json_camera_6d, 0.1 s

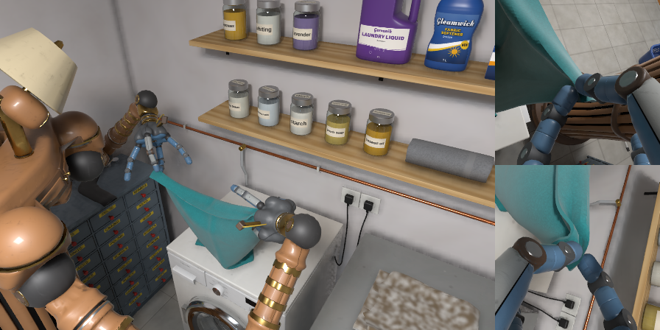R 45 147 1107, -29 -2 96, 64 -74 18, 1, tips 0 -7 177, 116 0 177, 0 14 178, -124 0 174. L -323 14 1317, 23 92 -30, -11 -28 -95, 0, tips 0 11 176, 116 0 177, 3 -9 175, -115 0 177. Camera 2014, -3 -84 -55
{"right": {"position": [0.045, 0.147, 1.107], "rotation": [-0.707, -0.669, -0.229, 0.644, -0.743, 0.185], "gripper": 0.001, "thumb": [0.000, -0.007, 0.177], "index": [0.116, 0.000, 0.177], "middle": [0.000, 0.014, 0.178], "ring": [-0.124, 0.000, 0.174]}, "left": {"position": [-0.323, 0.014, 1.317], "rotation": [0.966, -0.255, -0.040, -0.114, -0.282, -0.953], "gripper": 0.000, "thumb": [0.000, 0.011, 0.176], "index": [0.116, 0.000, 0.177], "middle": [0.003, -0.009, 0.175], "ring": [-0.115, 0.000, 0.177]}}

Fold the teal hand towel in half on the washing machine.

{"right": {"position": [0.044, 0.140, 1.102], "rotation": [-0.707, -0.669, -0.230, 0.643, -0.743, 0.184], "gripper": 0.000, "thumb": [0.000, 0.011, 0.164], "index": [0.116, 0.000, 0.177], "middle": [0.000, -0.016, 0.157], "ring": [-0.130, 0.000, 0.170]}, "left": {"position": [-0.324, 0.007, 1.312], "rotation": [0.966, -0.255, -0.040, -0.114, -0.282, -0.953], "gripper": 0.000, "thumb": [0.000, -0.006, 0.165], "index": [0.116, 0.000, 0.177], "middle": [0.000, 0.015, 0.158], "ring": [-0.115, 0.000, 0.177]}}
